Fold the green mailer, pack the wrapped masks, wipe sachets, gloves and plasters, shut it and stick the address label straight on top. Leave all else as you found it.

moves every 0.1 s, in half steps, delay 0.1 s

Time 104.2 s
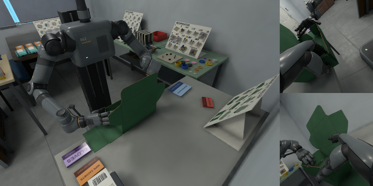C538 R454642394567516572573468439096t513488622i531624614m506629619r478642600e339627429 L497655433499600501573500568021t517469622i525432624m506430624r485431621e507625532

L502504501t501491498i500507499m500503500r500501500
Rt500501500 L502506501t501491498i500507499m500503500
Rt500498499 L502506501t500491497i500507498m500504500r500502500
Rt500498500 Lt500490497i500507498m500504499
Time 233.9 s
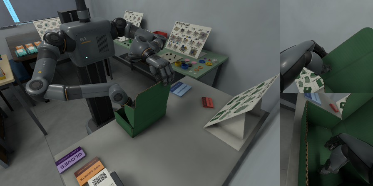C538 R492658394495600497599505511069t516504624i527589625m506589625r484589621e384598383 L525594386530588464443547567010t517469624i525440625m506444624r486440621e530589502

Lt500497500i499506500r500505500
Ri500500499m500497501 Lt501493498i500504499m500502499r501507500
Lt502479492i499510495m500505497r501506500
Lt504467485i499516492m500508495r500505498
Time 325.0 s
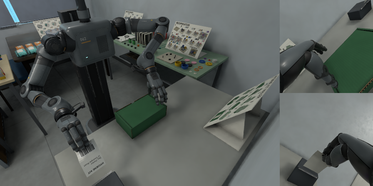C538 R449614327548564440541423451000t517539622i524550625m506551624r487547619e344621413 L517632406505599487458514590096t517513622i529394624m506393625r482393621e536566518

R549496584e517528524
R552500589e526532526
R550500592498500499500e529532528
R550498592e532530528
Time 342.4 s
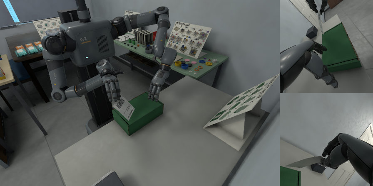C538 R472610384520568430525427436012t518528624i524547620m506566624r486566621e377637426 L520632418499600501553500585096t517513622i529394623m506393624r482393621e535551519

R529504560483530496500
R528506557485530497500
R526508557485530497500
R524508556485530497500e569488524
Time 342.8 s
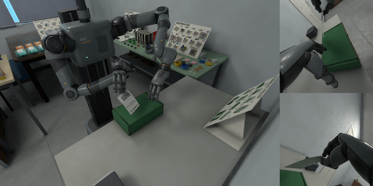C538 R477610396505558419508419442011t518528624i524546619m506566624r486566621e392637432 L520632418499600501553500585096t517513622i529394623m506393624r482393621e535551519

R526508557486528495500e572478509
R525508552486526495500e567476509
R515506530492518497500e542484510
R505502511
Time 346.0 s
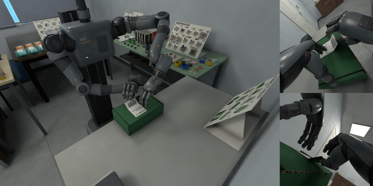C538 R484635409485542411494409458022t517527623i525566625m506566624r486566621e405635440 L507637410497600498568503573096t517513622i529394623m506393624r482393621e535557509

L488518489502510497500
L497516498
L502514501
L500514503
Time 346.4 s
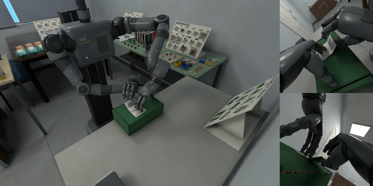C538 R484635409485542411494409458022t516527623i525566625m506566624r486566621e405635440 L504641407498600499575502566096t517513622i529394623m506393624r482393621e534560503

Rt500501501 L500514503
Lm500501501
hold
Rt500501500
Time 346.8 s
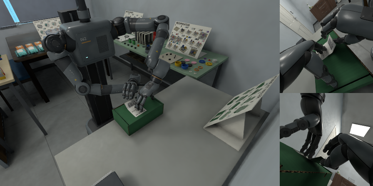C538 R484635409485542411494409458022t517527624i525566625m506566624r486566621e405635440 L504641407497600498575503566096t517513622i529394623m506392624r482393621e534560503

hold
Rt500501499
R501500496 Lt500499500
hold
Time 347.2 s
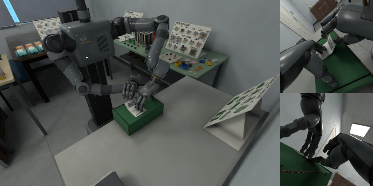C538 R484635409485542411493409458022t517528624i525566625m506566624r486566621e405635440 L504641407497600498575503566096t517513622i529394623m506392624r482393621e534560503

Lm500502501
Lm500502502
hold
hold
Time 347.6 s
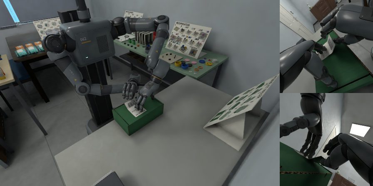C538 R484635409485542411494409458021t517528623i525566625m506566624r486566621e405635440 L504641407497600498575504566096t517514621i529394623m506392624r482393621e534560503

hold
Li500501500m500502501
Lt501498500
hold
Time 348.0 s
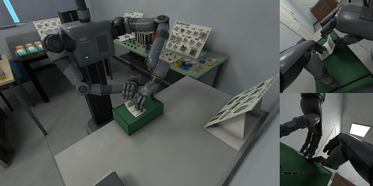C538 R484635409485542411494409458021t517528623i525566625m506566624r486566621e405635440 L504641407497600497575504566096t517514621i529394623m506392625r482393621e534561503

hold
Lt500498501m500503501
Lt500497501
Lt500496501
Lt500495501
hold
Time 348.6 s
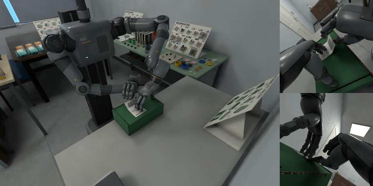C538 R484635409485542411493409458021t517528623i525566625m506566624r486566621e405635440 L504641407497600497575504566096t517511622i529394623m506393625r482393621e534561503

Lt500496501i500502500
Lt500497501i500503501
Lt500498500i500504501
Li499506502
Rt499500500 Li499506502
Lt500497501i499507502
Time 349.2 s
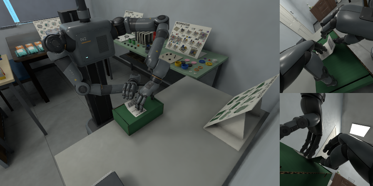C538 R484635409485542411493409458021t517528623i525566625m506566624r486566621e405635440 L504641407497600498575504566096t517510622i529397624m506393625r482393621e534560503

Li499505501
hold
L502514501i500504501
hold
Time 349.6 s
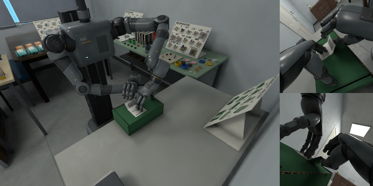C538 R484635409485542411493409458022t517527624i525566625m506566624r486566621e405635440 L504641407497600498575504566096t517510622i528401625m506393625r482393621e534560503

hold
Rt500501500 Lt500498500i500504501m500503500
hold
hold
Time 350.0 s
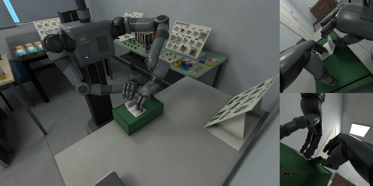C538 R484634409485542411493409458022t516528624i525566625m506566624r486566621e405635440 L503641407497600498575504566095t517510622i528403626m506393625r482393621e534560503

Li500502500
hold
Lm500503501
Li500501501
hold
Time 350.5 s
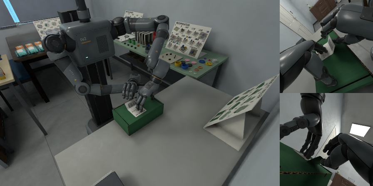C538 R483635409485542411493409458022t517528624i525566625m506566624r486566621e405635440 L503641407498600498575503566095t517510622i528403625m506393624r482393621e534560503

Li500502500m500503502
Li500501500
R501500498 Li500499499
R501494498 Lt500498501
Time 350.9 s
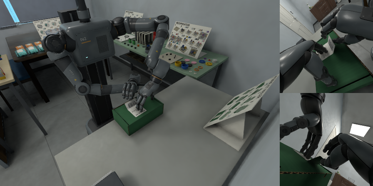C538 R484634409485542411493409458022t517528624i525566625m506566624r486566621e405635440 L503641407497600498575503566095t517509622i528403626m506393625r482393621e534560503

R500490497 Li500499499
R498490499 Li500501501
R500490500 Li501494499
R502490501 Li501494499
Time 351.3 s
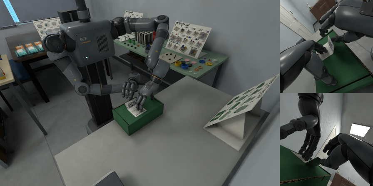C538 R483632409485542411493409458022t517528624i525566625m506566624r486566621e405635439 L504641407497600498575503566095t517509622i528402626m506393625r482393621e534560503

R501492498 Lt500499500i501492498
R501496498
hold
Li500499500
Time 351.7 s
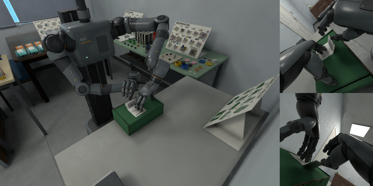C538 R483631409485542411494409458022t517528624i525566625m506566624r486566621e405635439 L504641407497600498575503566096t517509622i529394623m506393625r482393621e534560503

hold
Li500501500
hold
Lm500502500
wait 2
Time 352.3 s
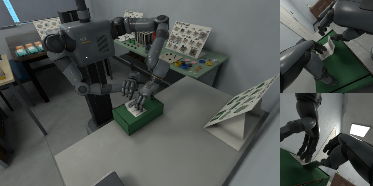C538 R483631409485542411493409458022t517528624i525566625m506566624r486566621e405635439 L504641407497600498575503566096t517509622i529394623m506393625r482393621e534560503

hold
R503502500
hold
Lm500503501
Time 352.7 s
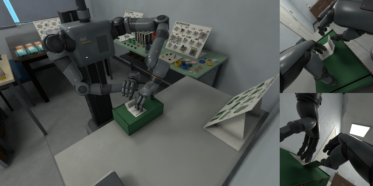C538 R483631409485542411493409458022t517528624i525566625m506566624r486566621e405635439 L503641407498600498575503566096t517509622i529394623m506393624r482393621e534560503

Lm500503502
hold
hold
Lt500498500
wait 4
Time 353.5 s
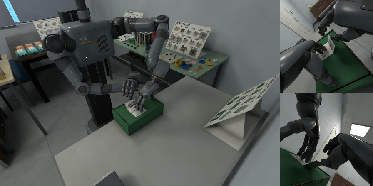C538 R483631409485542411493409458022t517528624i525566625m506566624r486566621e405635439 L504641407498600498575503566096t517509622i529394623m506393625r482393621e534560503

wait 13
Lm500504501
hold
hold
hold
hold
hold
hold
R497494500500494500500
R495488504500490500500e485502480
R493484507500488500500e482502484
R494486505500490500500e479506495
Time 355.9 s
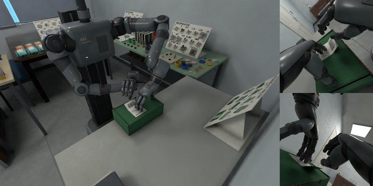C538 R483629410488542410495409458021t517528624i525566625m506566624r486566621e404635437 L504641407498600498575503566096t517509622i529394623m506393624r482393621e534560503

R498492503500494500500e487506501
R500498500e494502501
Lt501498501
hold
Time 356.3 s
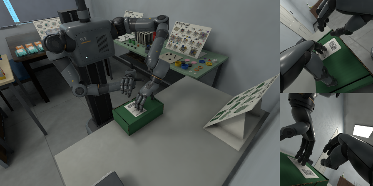C538 R482627411493542410497409458021t517528624i525566625m506566624r486566621e401636437 L504641407498600498575503566096t517509622i529394623m506393624r482393621e534560503

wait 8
Lt500498500
Lm500503501
hold
hold
hold
Lt500498501
hold
hold
hold
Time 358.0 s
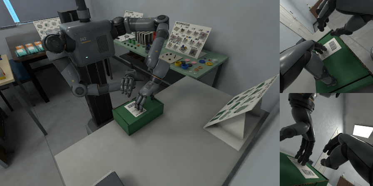C538 R482627411493542410497409458021t517528624i525566625m506566624r486566621e401636437 L504641407498600498575503566096t517509622i529394623m506393624r482393621e534560503

hold
hold
Lt500499500
hold
hold
Lm500503502
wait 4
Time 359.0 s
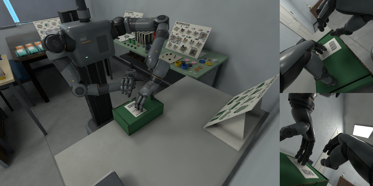C538 R482627411493542410497409458021t517528624i525566625m506566624r486566621e401636437 L504641407497600498575504566096t517509622i529394623m506393625r482393621e534560503

hold
Lt500499500m500503501
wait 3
Lm500503500
hold
hold
Lm500503501
hold
R494498491503494502500t500495500i500505500m500505500r500505500 L502508501
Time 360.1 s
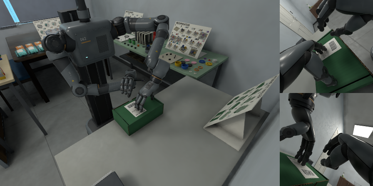C538 R482627411493542410497409458021t517528624i525566625m506566624r486566621e401636437 L503641407498600498575503566096t517509622i529394623m506393624r482393621e534560503

R475490477511482505500t500490500i501510500m500510500r499511500e441516493 L503494502
R459482468515474506500t500485500i501515500m500515500r499511500e413520492 L502484494504496498500
R450476467517472504500t500483500i502517500m500517500r499513500 L501478478507492493500t500502500
R452474468515472503500t500482500i502517500m500517500r499515500 L500486473510490490500t500504500m500498500
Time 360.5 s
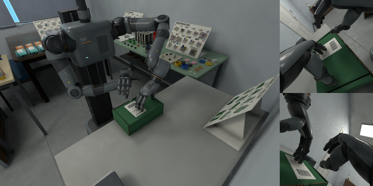C538 R478625407502548412505413452041t517518624i526576625m506576625r485575621e390639436 L504640406498600499574502567096t517508622i529394623m506395625r482393621e534559503

R454476468515470503500t500482500i502517500m500517500r498519500 L501502478507492493500
R456480462517472504500t500483499i502516499m500517500r498521500 L502510487503496495500t500502500
R457486453517474507500t500486498i501513499m500515500r498517499 L503512495501498498500
R459490444517474507500 L500510500
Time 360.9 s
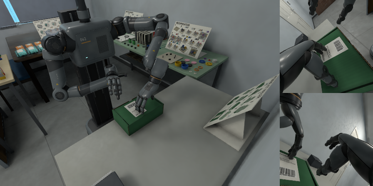C538 R468620400518559422519420444086t516495624i528598625m506598625r483597622e371638429 L504639402503600505570494571096t517513622i529394623m506394625r482393621e532557497

R461492438520472507500i500503499e410462461 L499512502
R462492436520474507500r500501500e412452462 L500514500
R462492439518474506500e413446468 Lm500499500
R462494439518474506500
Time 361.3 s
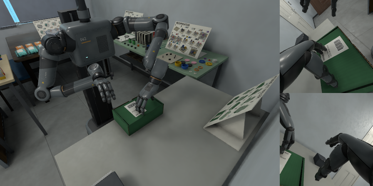C538 R459619388529571436536430438096t516488622i529604624m506607625r482607621e351630422 L504640402503600503570496571096t517513622i529394623m506394625r482393621e532558497

R463494437520474507500
R468494431522480511500 L500504503
R473498417526490516500e466430451 L498490506
R475504407527498521500e486430441 L487482515m500499500
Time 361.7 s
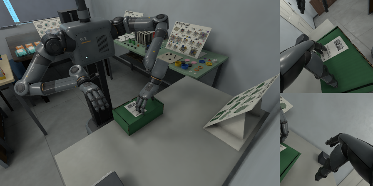C538 R451617375535581454551442437096t516487622i529603624m506607625r482607621e335616416 L504640402503600503570496571096t517513622i529394623m506393624r482393621e532558497

R477506405527500524500 L471484534501496498500
R479504426523500519500 L457492550501492498500m500501500e503462534
R488498465 L451494559500490500500m500501500e502460536
R496500492503502502500 L456500552500492500500
